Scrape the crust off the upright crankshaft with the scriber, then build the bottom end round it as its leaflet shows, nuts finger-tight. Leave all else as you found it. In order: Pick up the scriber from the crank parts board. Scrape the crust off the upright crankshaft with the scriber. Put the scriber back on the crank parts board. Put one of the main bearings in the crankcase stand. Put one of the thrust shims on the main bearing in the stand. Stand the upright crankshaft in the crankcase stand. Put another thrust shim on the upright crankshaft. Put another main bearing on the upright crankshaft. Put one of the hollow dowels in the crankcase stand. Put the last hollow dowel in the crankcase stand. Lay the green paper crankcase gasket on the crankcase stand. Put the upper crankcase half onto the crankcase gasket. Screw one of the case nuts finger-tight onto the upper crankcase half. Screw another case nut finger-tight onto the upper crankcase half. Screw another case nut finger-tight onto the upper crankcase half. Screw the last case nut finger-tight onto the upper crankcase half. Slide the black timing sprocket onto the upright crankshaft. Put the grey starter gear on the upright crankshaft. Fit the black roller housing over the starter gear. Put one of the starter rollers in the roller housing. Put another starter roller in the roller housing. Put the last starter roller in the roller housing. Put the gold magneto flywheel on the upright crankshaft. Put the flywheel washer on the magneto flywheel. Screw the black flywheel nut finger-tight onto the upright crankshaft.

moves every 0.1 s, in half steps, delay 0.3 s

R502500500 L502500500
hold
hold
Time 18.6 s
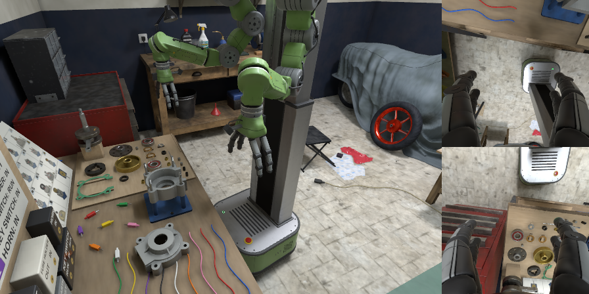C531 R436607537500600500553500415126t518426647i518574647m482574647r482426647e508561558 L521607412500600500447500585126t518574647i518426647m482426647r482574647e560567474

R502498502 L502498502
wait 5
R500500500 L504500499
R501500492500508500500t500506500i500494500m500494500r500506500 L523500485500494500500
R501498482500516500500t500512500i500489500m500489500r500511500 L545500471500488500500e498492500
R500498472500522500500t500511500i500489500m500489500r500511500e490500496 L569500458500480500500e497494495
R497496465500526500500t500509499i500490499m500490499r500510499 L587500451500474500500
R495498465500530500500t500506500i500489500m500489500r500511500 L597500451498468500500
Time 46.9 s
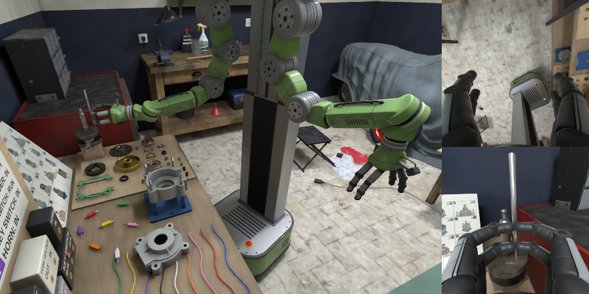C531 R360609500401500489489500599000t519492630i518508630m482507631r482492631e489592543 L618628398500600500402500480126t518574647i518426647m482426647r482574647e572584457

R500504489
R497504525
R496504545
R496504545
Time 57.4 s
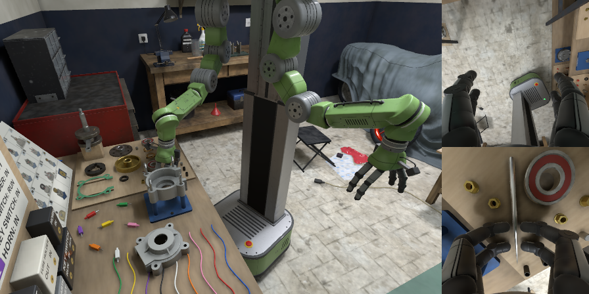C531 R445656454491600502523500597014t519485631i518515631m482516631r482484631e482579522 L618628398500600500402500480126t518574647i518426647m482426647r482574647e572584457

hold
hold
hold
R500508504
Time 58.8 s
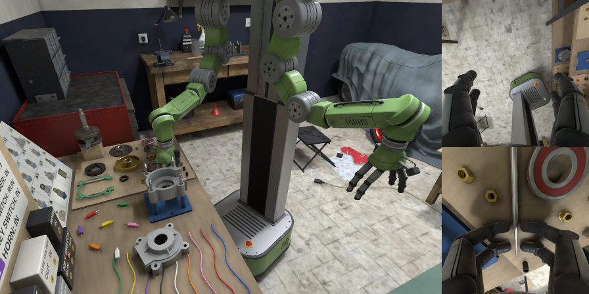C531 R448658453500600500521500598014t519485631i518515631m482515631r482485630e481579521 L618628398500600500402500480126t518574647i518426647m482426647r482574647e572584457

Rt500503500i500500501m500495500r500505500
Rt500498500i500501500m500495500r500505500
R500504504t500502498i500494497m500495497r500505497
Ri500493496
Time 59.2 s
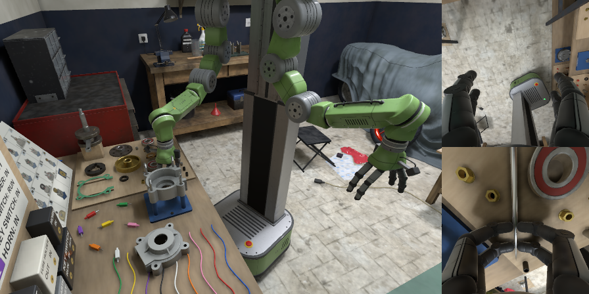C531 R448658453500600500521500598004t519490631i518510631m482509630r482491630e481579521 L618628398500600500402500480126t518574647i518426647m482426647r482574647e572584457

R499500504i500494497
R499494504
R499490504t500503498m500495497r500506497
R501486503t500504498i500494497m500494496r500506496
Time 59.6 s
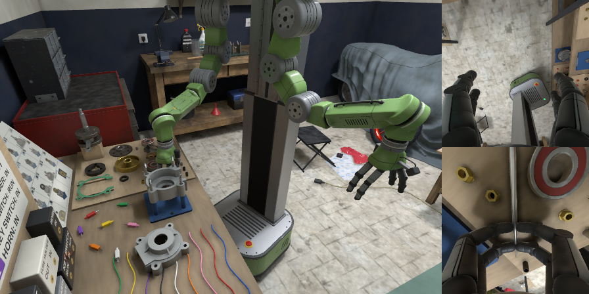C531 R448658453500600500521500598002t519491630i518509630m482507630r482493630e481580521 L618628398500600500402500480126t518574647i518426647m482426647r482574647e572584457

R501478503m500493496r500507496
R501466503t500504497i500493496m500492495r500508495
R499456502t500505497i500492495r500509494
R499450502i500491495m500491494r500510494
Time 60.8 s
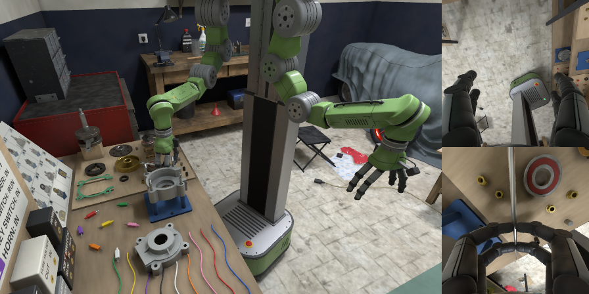C531 R448646453500600500521500598001t519491630i518508630m482507630r482493630e481575522 L618628398500600500402500480126t518574647i518426647m482426647r482574647e572584457

R432472539504494518500i500485490m500484489r500516489
R424460544505492532500t500510493i500484489r500517488
R418456549507492539500i500483489m500483488
R418454549507492543500t500511492i500482488m500482487r500518487
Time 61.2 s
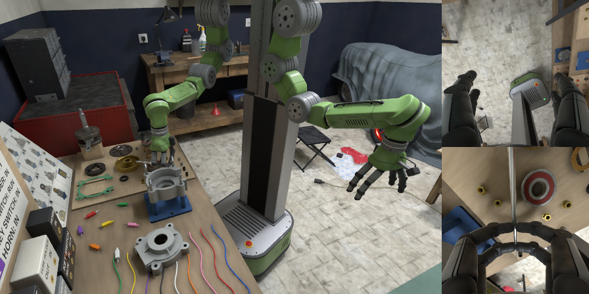C531 R442645456498600500519500598001t519491630i518508630m482507630r482493630e480575523 L618628398500600500402500480126t518574647i518426647m482426647r482574647e572584457

R418454549506492547500
R418454549505490551500t500512492i500481487m500481486r500520486
R418454549506490553500
R417454550505490555500t500513491i500480485m500480485r500521484
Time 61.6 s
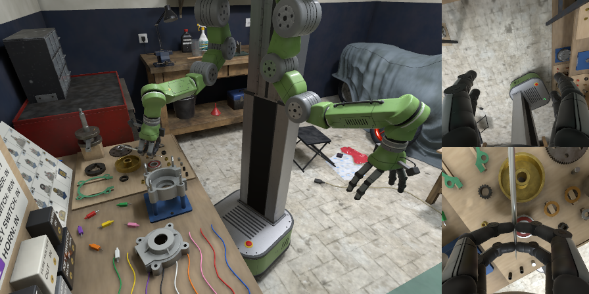C531 R425636466474596503513500599000t519491630i518508630m482507630r482493630e482574529 L618628398500600500402500480126t518574647i518426647m482426647r482574647e572584457

R418454549503490556500i500479485m500479484
R415454550502490558500t499514490i500478484m500478483r500522483
R415456550502492558500
R415458550501492556500i500477482m500477482r500523482
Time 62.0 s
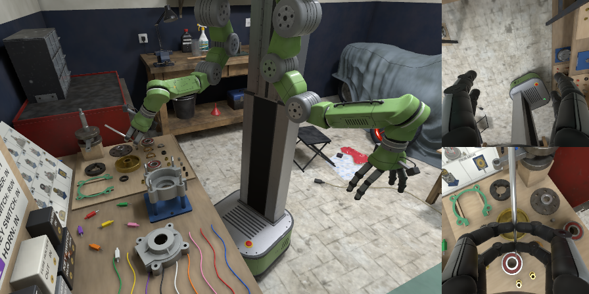C531 R407626475441581503506500600000t519492630i518508630m482507630r482493630e487576537 L618628398500600500402500480126t518574647i518426647m482426647r482574647e572584457

R415458550499490555500
R415458550499490555500
R415460550498490552500
R418466549497490548500
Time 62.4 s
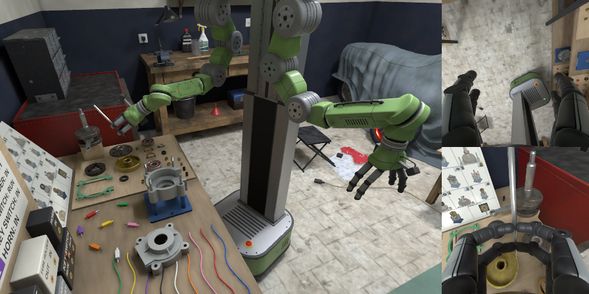C531 R388616485415553500500500600000t518492630i518508630m482507630r482493630e491580544 L618628398500600500402500480126t518574647i518426647m482426647r482574647e572584457

R423474546497492544500
R437490538496494535500
R459510525497496525500
R480518514499496515500
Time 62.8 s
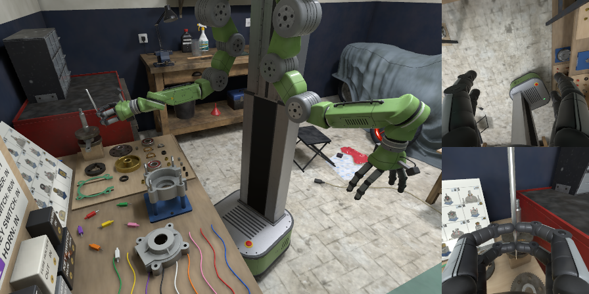C531 R370607495402519493493500600000t518491630i518508630m482507630r482493630e493586545 L618628398500600500402500480126t518574647i518426647m482426647r482574647e572584457

R493512506
hold
R501498503499500502500
hold
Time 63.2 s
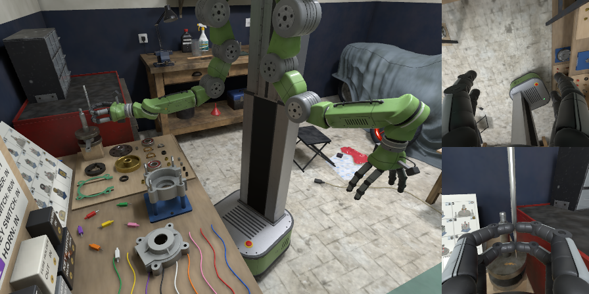C531 R360608500401501490490500599000t517491630i518508630m482507630r482493630e489593543 L618628398500600500402500480126t518574647i518426647m482426647r482574647e572584457

hold
hold
R500506506
R500512511
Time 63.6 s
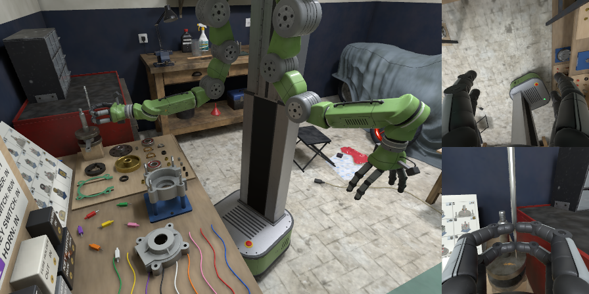C531 R360608501401500489489500599000t517491630i518508630m482507630r482493630e489594543 L618628398500600500402500480126t518574647i518426647m482426647r482574647e572584457

R501514509
R500512504
R499512502
R499508502
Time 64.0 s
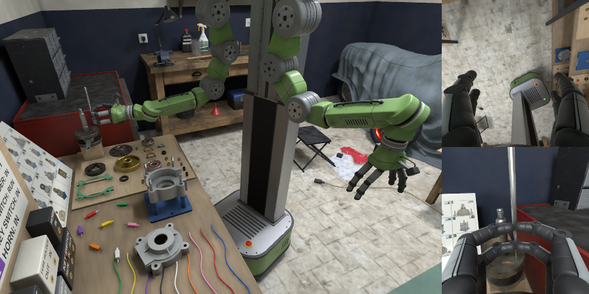C531 R360610502401500489489500599000t517491630i518508630m482507630r482493630e489594543 L618628398500600500402500480126t518574647i518426647m482426647r482574647e572584457

hold
hold
R502500501
hold
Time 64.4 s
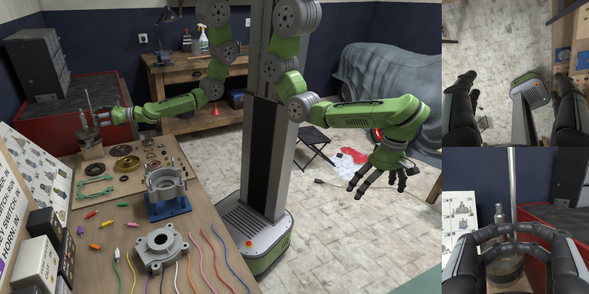C531 R360612502401500489489500599000t517491630i518508630m482507630r482493630e489595543 L618628398500600500402500480126t518574647i518426647m482426647r482574647e572584457

hold
R499502502
hold
Rt501515489i499477482m499477483r499523482
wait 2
R501502485
R503502469
R505502459
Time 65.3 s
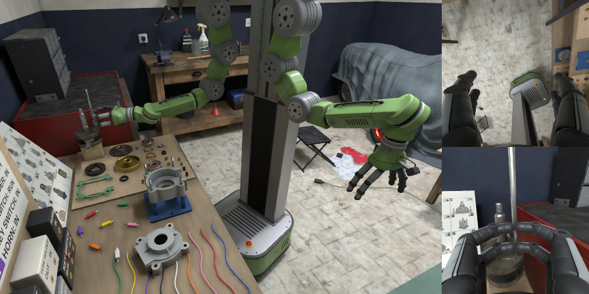C531 R360612502401500489489500599000t518492630i518508630m482507630r482493630e489595543 L618628398500600500402500480126t518574647i518426647m482426647r482574647e572584457

R503502463
R501502492
R497502525
R495502543
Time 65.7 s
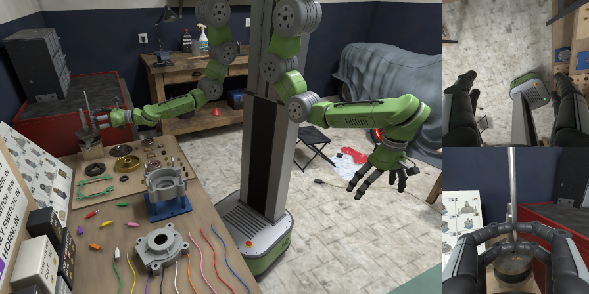C531 R361612495401499489489500599000t518492630i518508630m482507630r482493630e487595542 L618628399500600500402500480126t518574647i518426647m482426647r482574647e572584457

R495502541
R500502513
R503502480i499477482m499477482r499523482
R504502461
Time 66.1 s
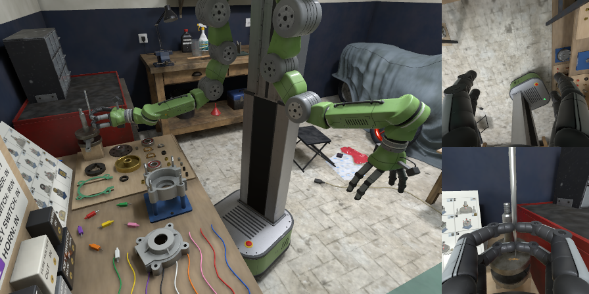C531 R360612499401500489489500599000t518492630i518508630m482507630r482493630e488595542 L618628398500600500402500480126t518574647i518426647m482426647r482574647e572584457

R503502463
R501502492
R497502525
R496502545
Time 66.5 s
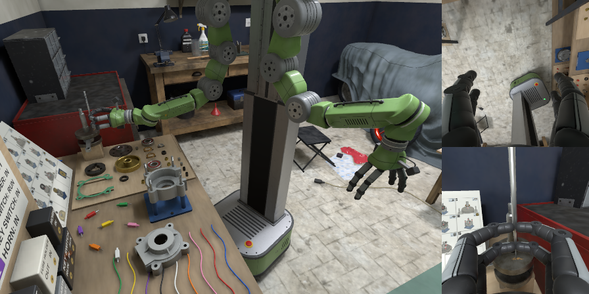C531 R360612495401500489489500599000t518492630i518508630m482507630r482493630e487595541 L618628399500600500402500480126t518574647i518426647m482426647r482574647e572584457

R496502545
R499502515
R501502479
R502502460
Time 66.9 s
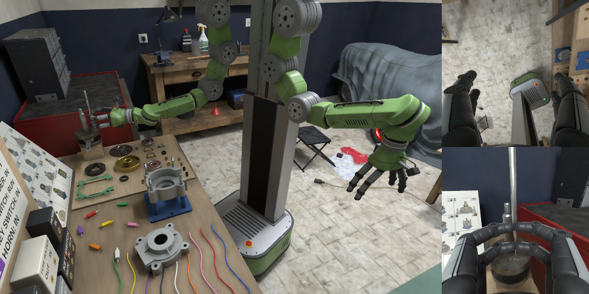C531 R360612499401500489489500599000t518492630i518508630m482507630r482493630e488595542 L618628398500600500402500480126t518574647i518426647m482426647r482574647e572584457

R503502463
R501502492
R497502525
R496502545
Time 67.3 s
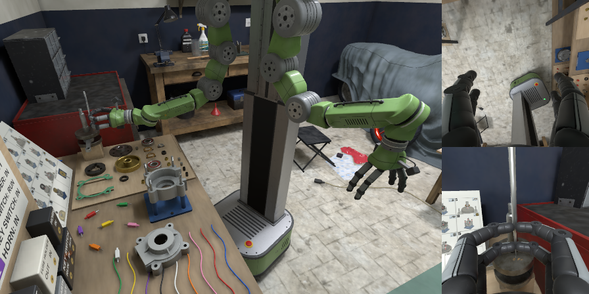C531 R360612495401500489489500599000t518492630i518508630m482507630r482493630e487595541 L618628399500600500402500480126t518574647i518426647m482426647r482574647e572584457

R496502545
R499502515
R501502481
R504502461
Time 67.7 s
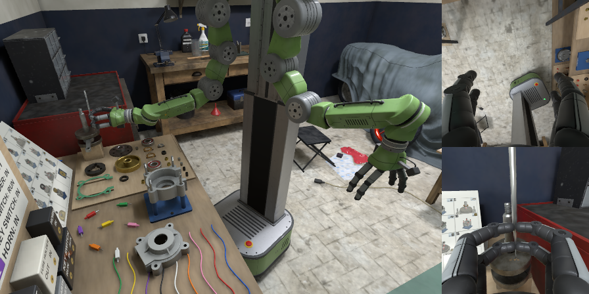C531 R360612499401500489489500599000t518492630i518508630m482507630r482493630e487595542 L618628398500600500402500480126t518574647i518426647m482426647r482574647e572584457

R503502463
R501502492
R497502525
R494502545t500514490i499477481m499478481r499523481
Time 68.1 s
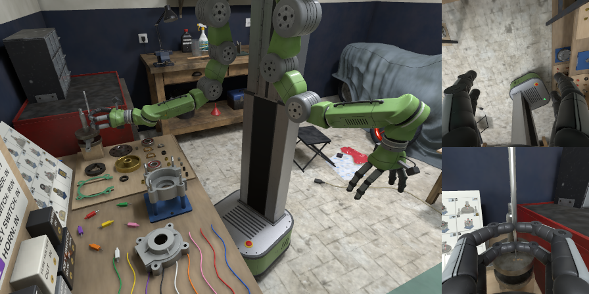C531 R360612494401500489489500599000t518492630i518508630m482507630r482493630e486594541 L618628399500600500402500480126t518574647i518426647m482426647r482574647e572584457

R494502545i499477481m499478481r499523481
R498502516i499477481m499478481r499523481
R503502482i499477481m499477481r499523481
R504502461i499477481m499477481r499523481
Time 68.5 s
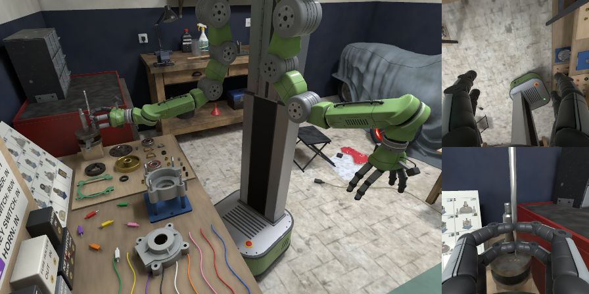C531 R359612499401500489489500599000t518492630i518508630m482507630r482493630e487595542 L618628398500600500402500480126t518574647i518426647m482426647r482574647e572584457

R504502461i499477481m499478481r499523481
R501502492i499477481m499477481r499523481
R497502526i499477481m499477481r499523481
R494502545i499477481m499478481r499523481
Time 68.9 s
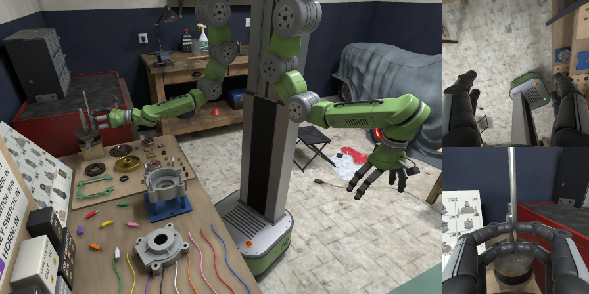C531 R360612495401500489489500599000t518492630i518508630m482507630r482493630e486594541 L618628399500600500402500480126t518574647i518426647m482426647r482574647e572584457

R494502545i499477481m499478481r499523481
R498502516i499477481m499478481r499523481
R503502482i499477481m499477481r499523481
R504502461i499477481m499477481r499523481
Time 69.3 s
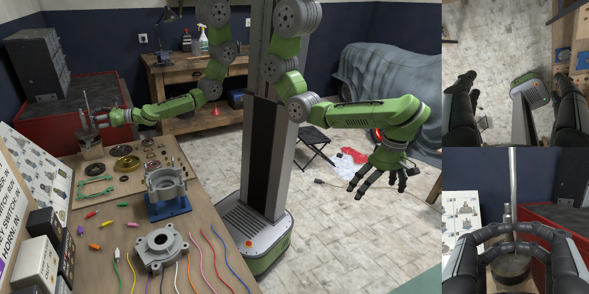C531 R359612499401500489489500599000t518492630i518508630m482507630r482493630e487594542 L618628398500600500402500480126t518574647i518426647m482426647r482574647e572584457

R505502459i499477481m499477481r499523481
R503502474i499477481m499477481r499523481
Ri499477481m499477481r499523481
Ri499477481m499477481r499523481
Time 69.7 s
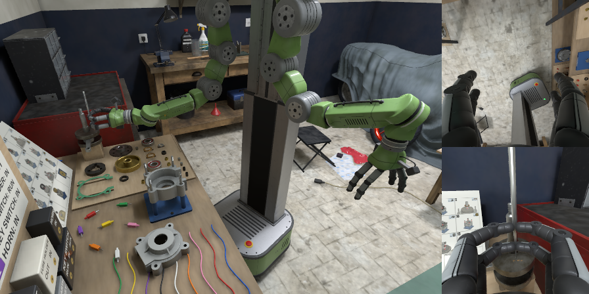C531 R360612495401500489489500599000t518492630i518508630m482507630r482493630e486594541 L618628399500600500402500480126t518574647i518426647m482426647r482574647e572584457

Ri499477481m499477481r499523481
R498502506i499477481m499477481r499523481
R497502520i499477481m499477481r499523481
R495502537i499477481m499478481r499523481
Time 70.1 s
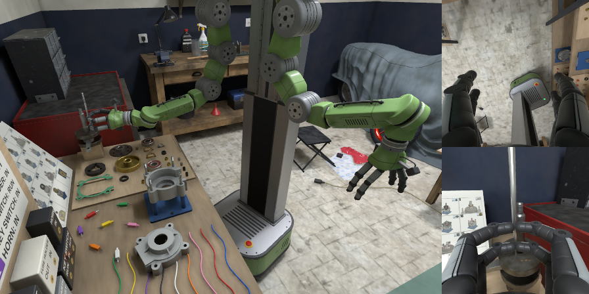C531 R360612492401500489489500599000t518492630i518508630m482507630r482493630e485594540 L618628398500600500402500480126t518574647i518426647m482426647r482574647e572584457

R495502547i499477481m499477481r499523481
R495502543i499477481m499477481r499523481
R499502515i499477481m499477481r499523481
R503502482i499477481m499477481r499523481
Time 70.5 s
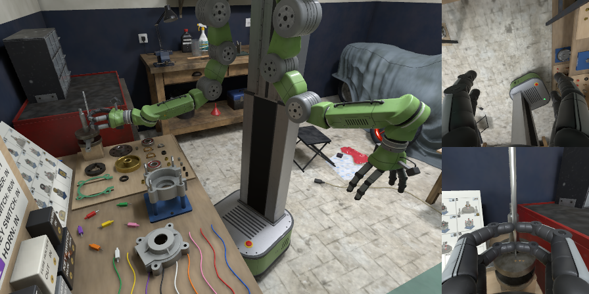C531 R359612496401500489489500599000t518492630i518508630m482507630r482493630e486594541 L618628398500600500402500480126t518574647i518426647m482426647r482574647e572584457

R503502463i499477481m499477481r499523481
R502502465i499477481m499477481r499523481
R501502492i499477481m499477481r499523481
R497502525i499477481m499477481r499523481
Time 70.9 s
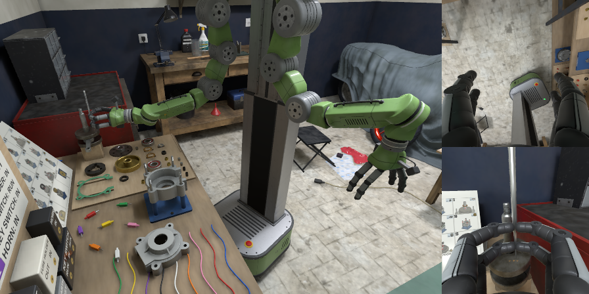C531 R359612497401500489489500599000t518492630i518508630m482507630r482493630e487594542 L618628399500600500402500480126t518574647i518426647m482426647r482574647e572584457

R495502543t500514491i499477482m499477481r499523481
R495502543i499477482m499477481r499523481
R499502515i499477482m499477481r499523481
R502502484i499477482m499477481r499523481
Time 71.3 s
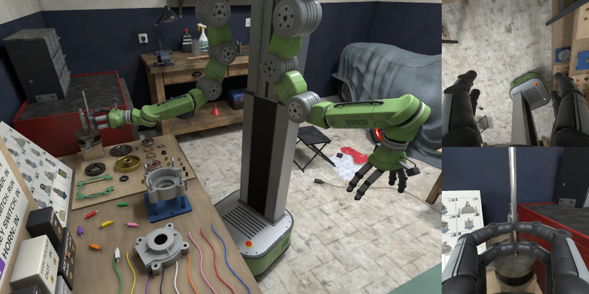C531 R359612496401500489489500599000t518492630i518508630m482507630r482493630e486594541 L618628398500600500402500480126t518574647i518426647m482426647r482574647e572584457

R503502463i499477481m499477481r499523481
R503502463i499477481m499477481r499523481
R499502491i499477481m499477481r499523481
R495502524i499477482m499477481r499523481
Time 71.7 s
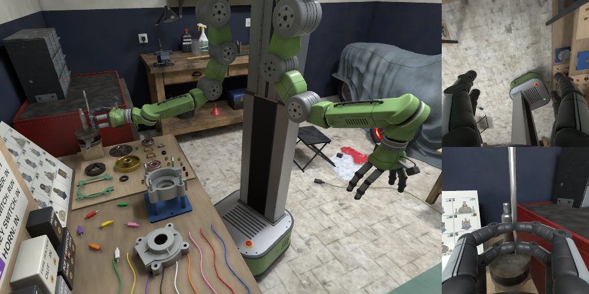C531 R359612497401500489489500599000t518492630i518508630m482507630r482493630e487594541 L618628399500600500402500480126t518574647i518426647m482426647r482574647e572584457

R495502543i499477482m499477481r499523481
R497502544i499477482m499477481r499523481
R499502515i499477482m499477481r499523481
R502502484i499477482m499477481r499523481
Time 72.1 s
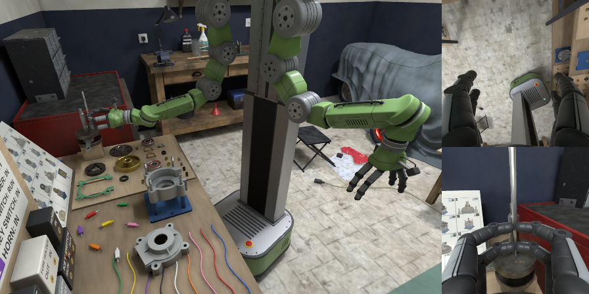C531 R359612496401500489489500599000t518492630i518508630m482507630r482493630e486594541 L618628398500600500402500480126t518574647i518426647m482426647r482574647e572584457

R502502465i499477481m499477481r499523481
R502502465i499477481m499477481r499523481
R500502489i499477481m499477481r499523481
R499502521i499477481m499477481r499523481
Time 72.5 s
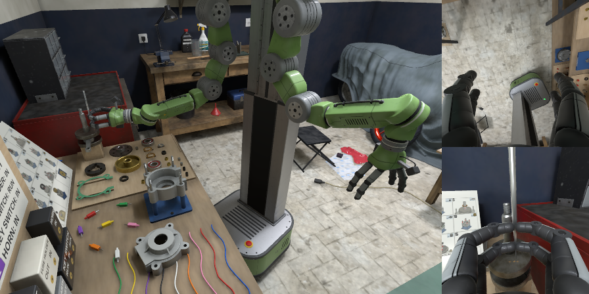C531 R359612497401500489489500599000t518492630i518508630m482507630r482493630e486594541 L618628399500600500402500480126t518574647i518426647m482426647r482574647e572584457

R495502541i499477482m499477481r499523481
R495502541i499477482m499477481r499523481
R498502516i499477482m499477481r499523481
R500502487i499477482m499477481r499523481
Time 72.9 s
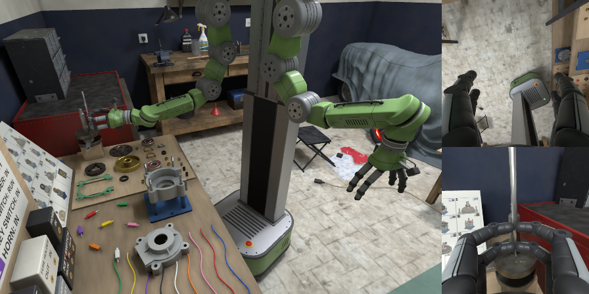C531 R359612496401500489489500599000t518492630i518508630m482507630r482493630e485594541 L618628398500600500402500480126t518574647i518426647m482426647r482574647e572584457

R503502469i499477482m499477481r499523481
R503502469i499477481m499477481r499523481
R501502492i499477481m499477481r499523481
R497502518i499477482m499477481r499523481
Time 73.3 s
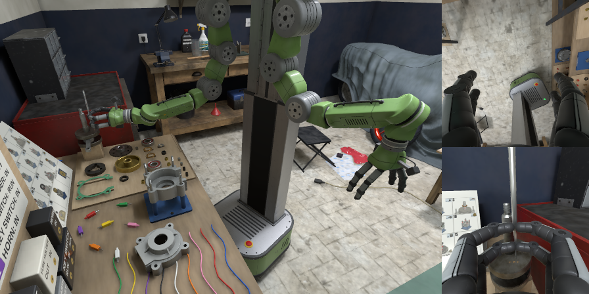C531 R359612497401500489489500599000t518492630i518508630m482507630r482493630e486594541 L618628399500600500402500480126t518574647i518426647m482426647r482574647e572584457

R496502533i499477482m499477481r499523481
R496502535i499477481m499477481r499523481
R497502514i499477481m499477481r499523481
R500502489t500513491i499477481m499477481r499523481
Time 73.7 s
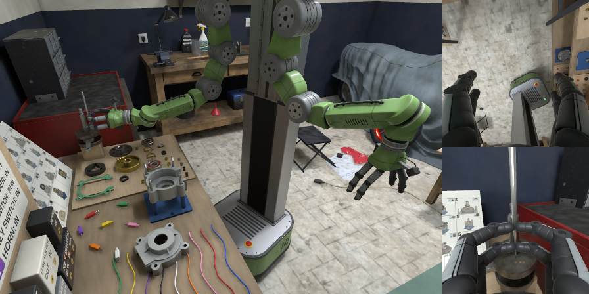C531 R359612496401500489489500599000t518492630i518508630m482507630r482493630e485594540 L618628398500600500402500480126t518574647i518426647m482426647r482574647e572584457

R502502473i499477481m499477481r499523481
R502502471i499477481m499477481r499523481
R503502482i499477482m499477481r499523481
Ri499477482m499477481r499523481
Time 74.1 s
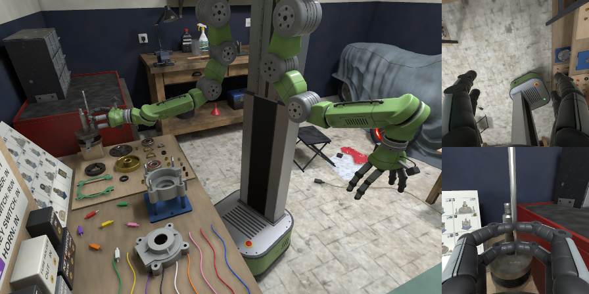C531 R358612497401500489489500599000t518492630i518508630m482507630r482493630e486594541 L618628399500600500402500480126t518574647i518426647m482426647r482574647e572584457

Ri499477481m499477481r499523481
Ri499477481m499477481r499523481
Ri499477482m499477481r499523481
R501502503i499477482m499477481r499523481
R504502506i499477482m499477481r499523481
R502502518i499477481m499477480r499523480
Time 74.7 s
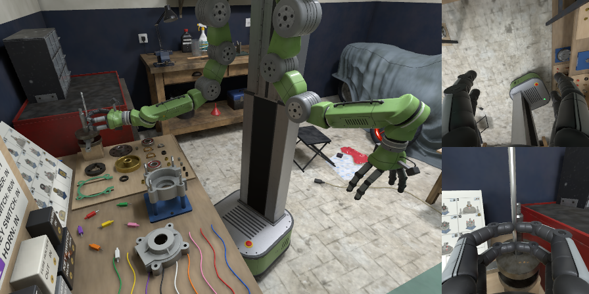C531 R359612493401500489489500599000t518492630i518508630m482507630r482493630e484594540 L618628399500600500402500480126t518574647i518426647m482426647r482574647e572584457

R500502530i499477481m499477480r499523480
R498502540i499477481m499477480r499523480
R497502537i499477482m499477481r499523481
R500502513i499477482m499477481r499523481
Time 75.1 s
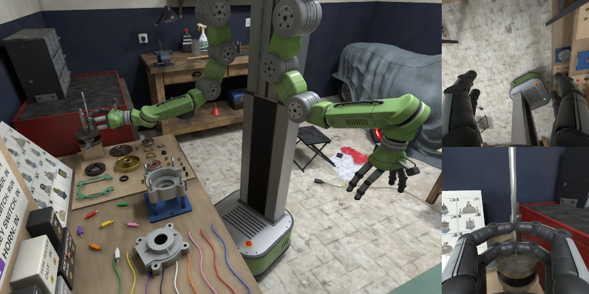C531 R359612495401500489489500599000t519492630i518508630m482507630r482493630e485594540 L618628398500600500402500480126t518574647i518426647m482426647r482574647e572584457

R503502486i499477481m499477480r499523480
R505502470i499477481m499477480r499523480
R505502470i499477482m499477481r499523481
R500502494i499477482m499477481r499523481
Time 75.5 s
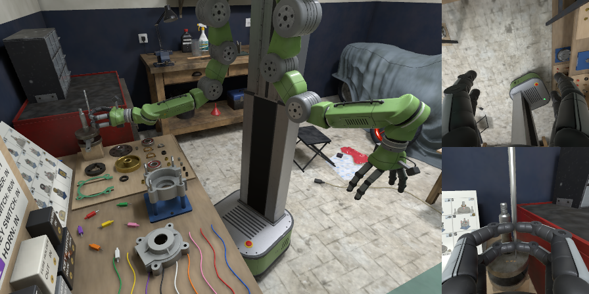C531 R359612499401500489489500599000t519492630i518508630m482507630r482493630e487594542 L618628399500600500402500480126t518574647i518426647m482426647r482574647e572584457

R499502521i499477482m499477481r499523481
R497502537i499477481m499477480r499523480
R497502537i499477481m499477480r499523480
R499502515i499477481m499477480r499523480
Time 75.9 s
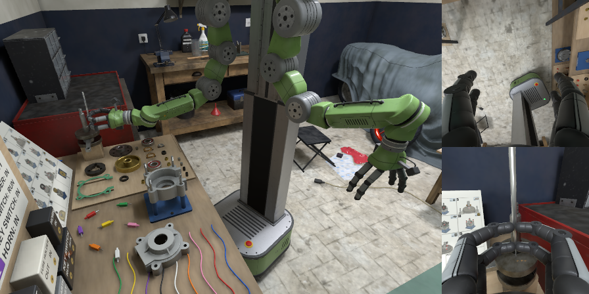C531 R359612495401500489489500599000t519492630i518508630m482507630r482493630e486594540 L618628398500600500402500480126t518574647i518426647m482426647r482574647e572584457

R503502486i499477481m499477480r499523480
R505502470i499477482m499477481r499523481
R503502469i499477482m499477481r499523481
R500502494i499477482m499477481r499523481
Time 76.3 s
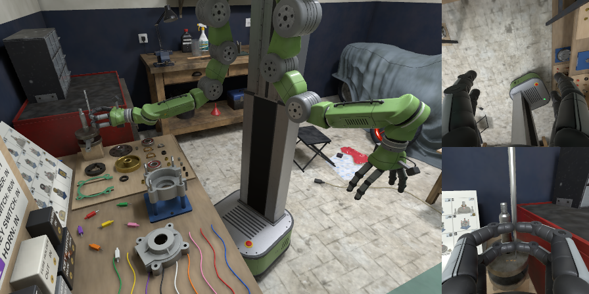C531 R359612499401500489489500599000t519492630i518508630m482507630r482493630e487594542 L618628399500600500402500480126t518574647i518426647m482426647r482574647e572584457

R499502521i499477481m499477480r499523480
R499502538i499477481m499477480r499523480
R499502538i499477481m499477480r499523480
R499502515t500513492i499477482m499477481r499523481
